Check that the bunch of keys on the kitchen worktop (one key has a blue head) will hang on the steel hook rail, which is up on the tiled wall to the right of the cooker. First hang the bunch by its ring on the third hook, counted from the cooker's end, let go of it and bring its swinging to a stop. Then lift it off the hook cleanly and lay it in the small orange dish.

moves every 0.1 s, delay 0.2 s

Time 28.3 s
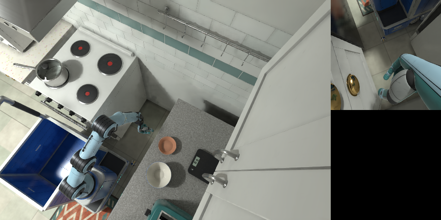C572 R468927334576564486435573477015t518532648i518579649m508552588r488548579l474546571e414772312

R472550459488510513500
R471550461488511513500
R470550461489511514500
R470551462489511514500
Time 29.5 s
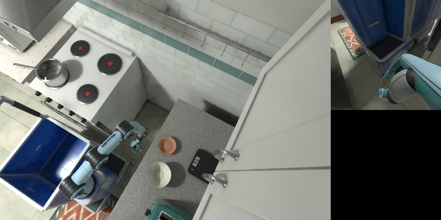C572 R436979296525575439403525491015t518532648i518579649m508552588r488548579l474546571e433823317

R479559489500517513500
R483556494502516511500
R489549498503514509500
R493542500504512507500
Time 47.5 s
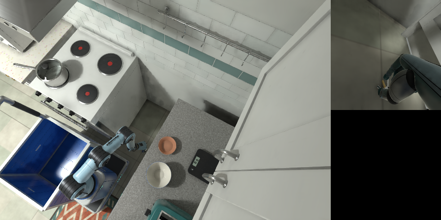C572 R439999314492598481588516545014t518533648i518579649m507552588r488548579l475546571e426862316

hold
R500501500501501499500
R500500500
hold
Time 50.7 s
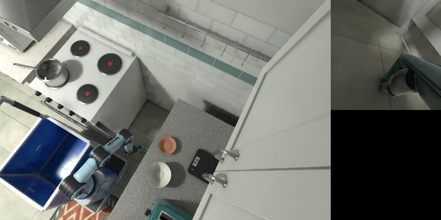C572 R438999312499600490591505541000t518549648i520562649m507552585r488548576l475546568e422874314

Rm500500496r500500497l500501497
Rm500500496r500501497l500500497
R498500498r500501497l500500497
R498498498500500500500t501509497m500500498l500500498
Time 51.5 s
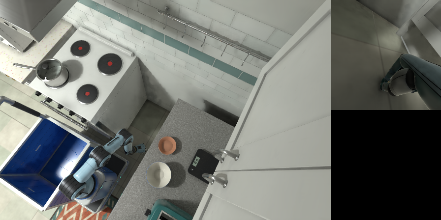C572 R437999312501600491591503542000t518549648i520563649m507552578r489548571l475548563e422873314

Rt501489500i499511500m500500503r500500502
R499498499t500492500m500500503r500500502l500500503
R500499501501500499500m500500503r500500502l501500501
Rm500500503r500500503
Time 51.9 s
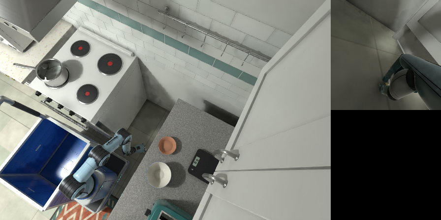C572 R438999312508599493591495542003t518540648i519571649m507552585r489548575l474546571e419874315

hold
hold
R498501499500496499500t500503500i500497500
R497502499500494499500t501504499i500497499m500500499l500500499
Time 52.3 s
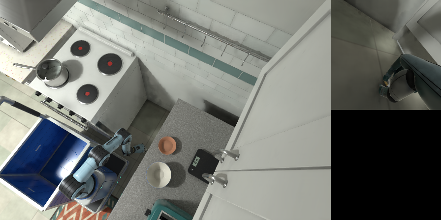C572 R438999312508599494591495542008t518537648i519574649m508552588r489548578l475546571e419875315

R497505499500494499500t500501500i499500500m500501500l500501500
R499507500t500501500i499500500
R500508499t500503499i500496499m500500499r499500499l500500499
R500507499t500500501i500500501m500499500r499500500l500499500
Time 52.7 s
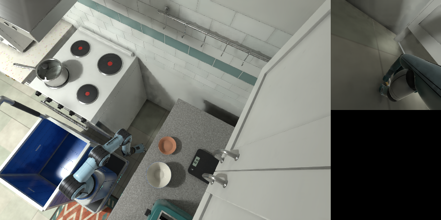C572 R437999312510599494588494546004t518540648i518572649m508552588r489548578l475547571e419876314

Rt500501500i500499500
Rt500504499i500497499m500500499r500501499l500500499
Rt500498500i500499500m500501500r500500501l501500500
R500501500r500500501
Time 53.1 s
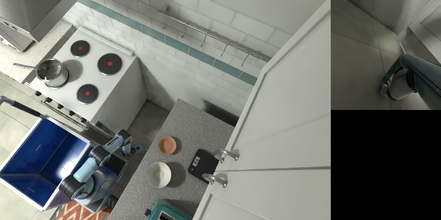C572 R437999312510599495588494547002t518542648i519571649m508551588r488547578l474546571e419878314

Rt500497501m500500501
Rt500497501i500501500
hold
R500502499
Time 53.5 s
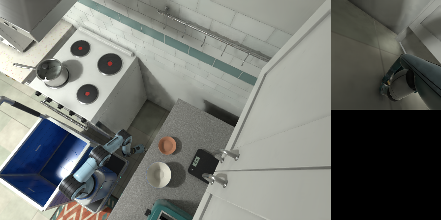C572 R437999312510599495588494547002t518541647i519571649m508552588r488547579l475546571e419878313

Rt500502500i500496500
Rt500504500
Ri500495500
Rt500504500i501495500
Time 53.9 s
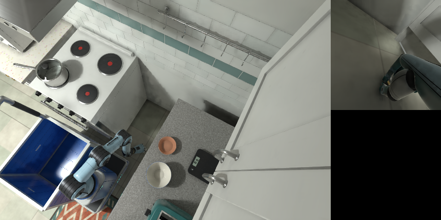C572 R437999312510599495588494547001t518542648i519569649m508552588r488548579l475546571e419878313

Rt500505500i501495500
Ri501495500
Rt500506500
Rt500507500
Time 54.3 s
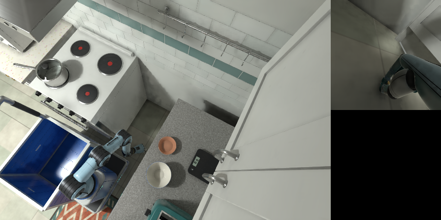C572 R437999312509599495588494547000t518543649i520564650m508552588r488548579l475546571e419878313

Rt500507498i500495499m500500499r500500499
Rt500510497i501493498m500500496r500500497l500500497
Rt500508497i500496498r500500496
Rt500507498i500499500r500501497l500501498
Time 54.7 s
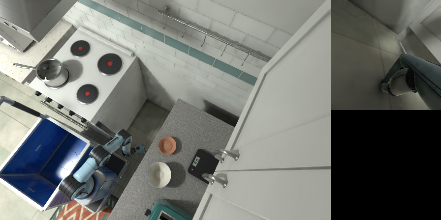C572 R436999311509599494588495547000t518545649i520560649m508552588r488548578l475546571e420877314

Rt500506499i500501501m500500501r500501500l500501500
Rm500500502r500500502l500500502
Rt500509498i500497499r500500502
Rt500512496i501493498m500500497r500501498l501500498
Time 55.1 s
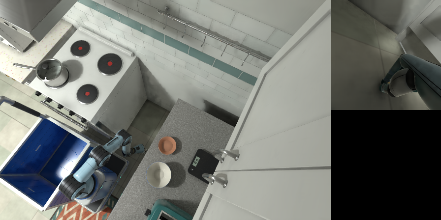C572 R437999311509599494588495547000t518545649i520560649m508552585r488548575l474547568e420877313

Ri501494498r500500496
Rt500510497i501496499m500500496
R502502501t500505499i500502501m500500499r500500499
R502500500m500500503r500500502l500500502
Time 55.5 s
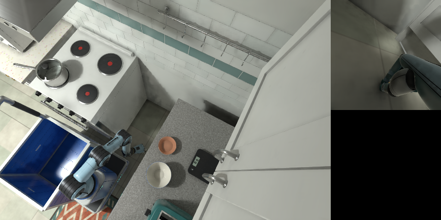C572 R436999311509599494588495547000t518545649i520559649m508552583r488548574l475547567e420877314

R502496500501500500500
R502489500502500502500t500503499i499502500m500500504r500500502
R501482500503500505500m500500503r500500502l500500502
R502480500504500507500t500497499i499504499r500500503l500500502
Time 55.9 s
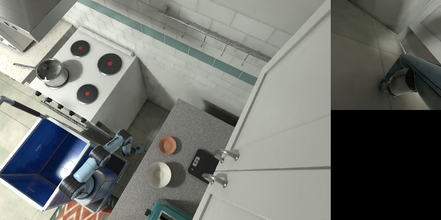C572 R437999311509599495588495547000t518548649i520563650m508552585r488548575l475547568e420877313

R501483499504500507500t500494499i499507499m500500502
R502488499503500505500t500491500i499510500
Rt500492500
hold
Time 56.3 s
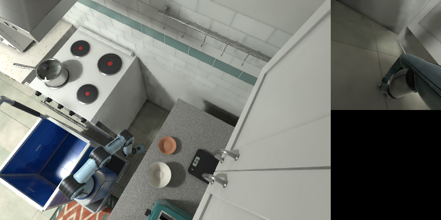C572 R437999312502600499588499547000t518544648i519567649m508552588r488548578l474547570e425871312

R500500500
hold
hold
Rt500498501i499504501
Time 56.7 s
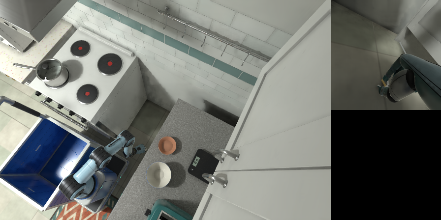C572 R437999312501600500588500547007t518538648i519573649m508552589r488548578l474547570e427869311

Rt499486503i498517503
Rt500469503i499535502
Rt500460499i499540498
Rt501463496i501533495
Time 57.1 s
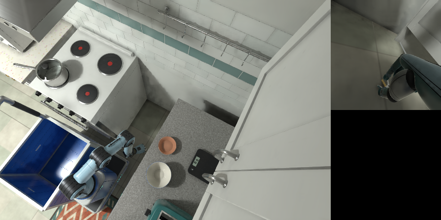C572 R437999312501600500588500547020t517530650i517584652m508552589r488548578l474547570e427869311

hold
Ri501508498
hold
hold
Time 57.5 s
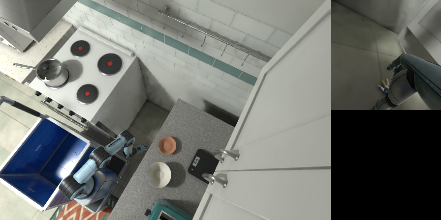C572 R437999312501600500588500547081t518489647i518623648m508552589r488548578l474547570e427869311

hold
hold
hold
hold
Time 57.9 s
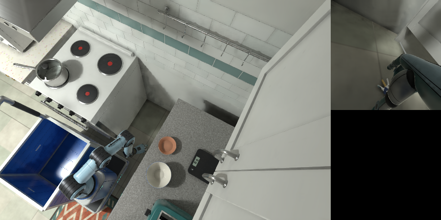C572 R437999312501600500588500547083t518487647i518624648m508552589r488548578l474547570e427869311

hold
Rt500506501i500492501
Rt500510501i500489501
Rt500512501i500487501
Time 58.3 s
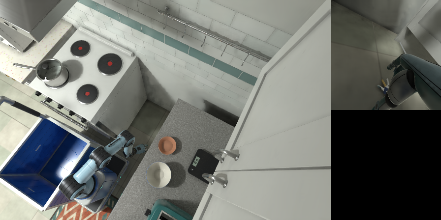C572 R437999312501600500588500547083t518487647i518624648m508552589r488548578l474547570e427869311

Rt500511500i500489500
Rt500511500i500489500
Rt500511500i500489497
Rt500510496i500489491
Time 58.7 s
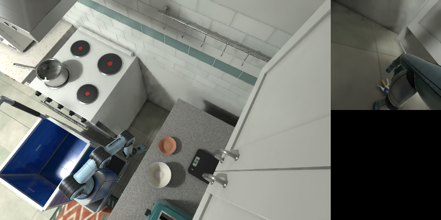C572 R437999312501600500588500547060t518502648i518608649m508552589r488548578l474547570e427869311

Rt499510489i500490486
Rt500510484i501491484
Ri501491489
Rt501506490i502491495
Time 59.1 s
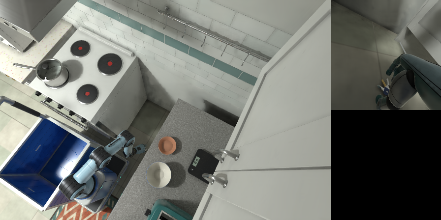C572 R437999312501600500588500547038t518516641i518592637m508552589r488548578l474547570e427869311

Rt501507495i501490499
Rt502510497i501495500
Rt502510499i501495500
Rt501507499
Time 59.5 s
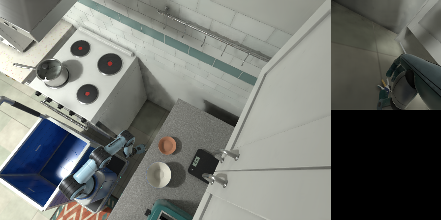C572 R437999312501600500588500547023t519525629i520581630m508552589r488548578l474547570e427869311

Rt500501499
Rt500500499
Rt500501500
Rt499500500i500498499
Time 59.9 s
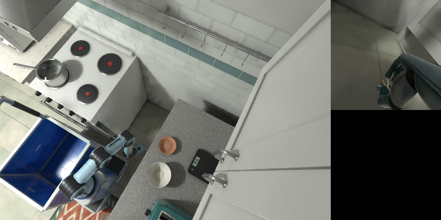C572 R437999312501600500588500547014t520532628i521577630m508552589r488548578l474547570e427869311

Rt500504499i501494498m500500497r500500498l501500498
Rt500502500i499500500m499500500r500500501l501500500
Rt501504499i500498499m500500499r500500499
Rt500500501i499503501m500500502r500500501
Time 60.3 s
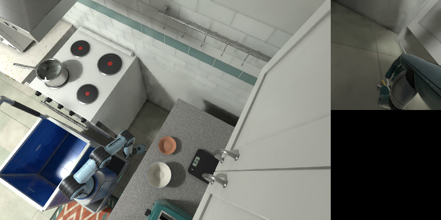C572 R437999312501600500588500547011t520534627i521574628m508552587r488548577l475547570e427869311

Rm500500501l500500501
hold
Rt500499500
R500501500t500502500i500499500
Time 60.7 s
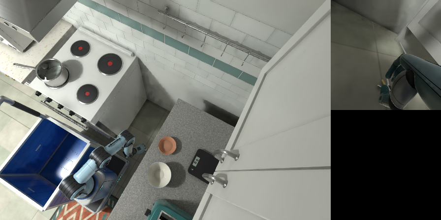C572 R437999312501600500588500547011t520535628i521576629m508552589r488548578l475547571e427869311

R501510498500501500500t500502499
R501519497500502500500t501509497i501492497m500500497r500500498l500500498
R501524496t500502500i500497500m500501500r499500500l500499500
R500523498500502500500t501504498i501495498m500500499r500500499l500500499
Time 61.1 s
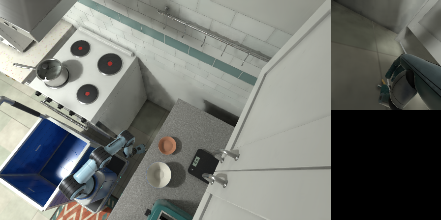C572 R437999311501600500589500546009t520537628i521576629m507552588r488548578l475547571e427870311

R500519499t501509496i502491496m500500497r500501497l500501498
R500515500t500498501i500501501m500500501r500500501l500500501
R500511500
R500508500l500500502
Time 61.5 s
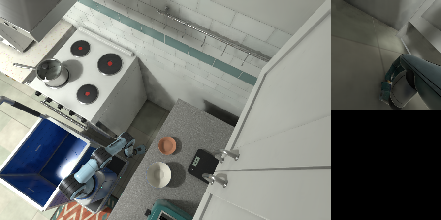C572 R438999311500600500589500545000t522545624i523567626m508552585r488548576l474547569e426877309

R500506500l501500500
hold
R500502500
hold
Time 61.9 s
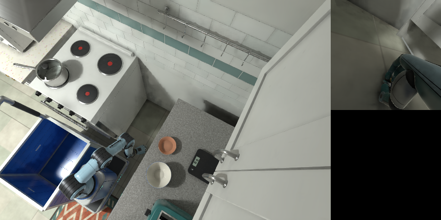C572 R437999311500600500590500545006t521538628i522573630m508552588r488548579l475547571e425880308

hold
hold
R501501501
R501502501
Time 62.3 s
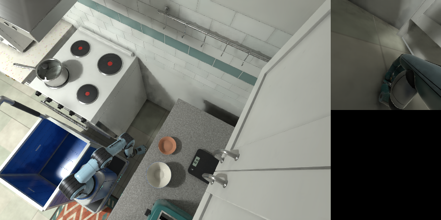C572 R437999311500600500590500545006t521538628i522573630m508552588r488548579l475546571e425880308

R501503501
hold
hold
hold
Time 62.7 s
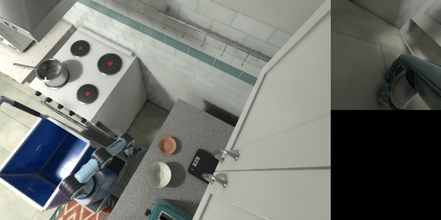C572 R438999311500600500590500545006t521538628i522573630m508552588r488548579l475546571e424881308

R500497500
R500494499500501500500t500499500i499502500
R502491498501507499500t500496500i499505500
R505491497501514497500t500499500i500501500
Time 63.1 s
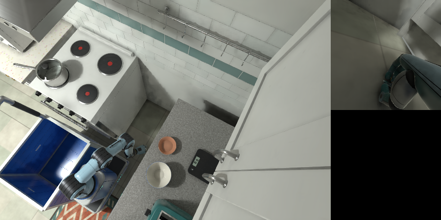C572 R438999311500600500590500545006t521538628i522573630m508552588r488548579l475546571e424881308

R508494496501519496500t500497500i500503500
R508497495501520496500t499494500i499505500
R506499496501515497500t499491500i499508500
hold
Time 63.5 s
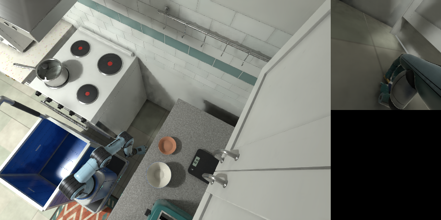C572 R440999310503600501595497531011t521536628i521576630m508552588r488548579l475546571e423879310

hold
hold
hold
R500503500
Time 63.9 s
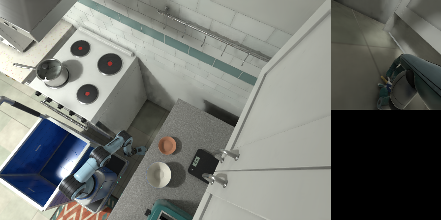C572 R441999309505600501598495521022t520527628i520583630m508552588r488548579l475546571e420880312

R500507500
R500509500
R500509500
R500506500
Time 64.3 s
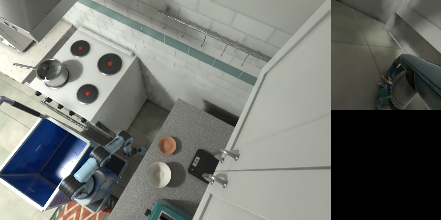C572 R441999309505600501598495521022t520527628i520584630m508552588r488548579l475546571e420880312

R500505500
hold
Rt500500501
hold
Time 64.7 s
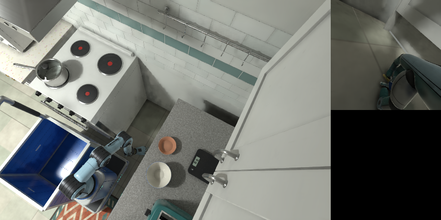C572 R441999309505600501598495521022t520528627i520584630m508552588r488548579l475546571e419883311

hold
Rt500502501i500496500
Rt501504501i501495500
hold
